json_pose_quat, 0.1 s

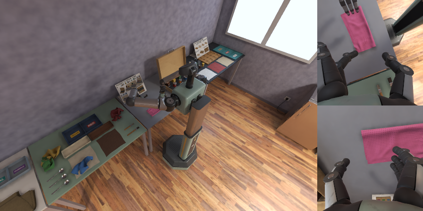R 494 -81 102, 0 0 -100, 0 100 0, 104, tips 0 -61 145, 23 60 147, 0 61 147, -23 60 147. L 489 200 233, -21 -46 -86, -91 40 0, 59, tips 0 39 145, 23 -101 131, 0 -38 147, -23 -101 131. Base. Camera -516 891 1618, 49 -43 -76, -67 -74 -1
{"right": {"position": [0.494, -0.081, 0.102], "rotation": [0.002, -0.001, -1.000, 0.000], "gripper": 0.104, "thumb": [0.000, -0.061, 0.145], "index": [0.023, 0.060, 0.147], "middle": [0.000, 0.061, 0.147], "ring": [-0.023, 0.060, 0.147]}, "left": {"position": [0.489, 0.200, 0.233], "rotation": [0.219, 0.528, -0.809, 0.141], "gripper": 0.059, "thumb": [0.000, 0.039, 0.145], "index": [0.023, -0.101, 0.131], "middle": [0.000, -0.038, 0.147], "ring": [-0.023, -0.101, 0.131]}, "base": [0.000, 0.000, 0.000]}

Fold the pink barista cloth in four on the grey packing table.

{"right": {"position": [0.495, -0.079, 0.091], "rotation": [0.001, 0.001, -1.000, 0.000], "gripper": 0.092, "thumb": [0.000, -0.055, 0.145], "index": [0.023, 0.053, 0.147], "middle": [0.000, 0.053, 0.147], "ring": [-0.023, 0.053, 0.147]}, "left": {"index": [0.023, -0.104, 0.128], "ring": [-0.023, -0.103, 0.129]}}
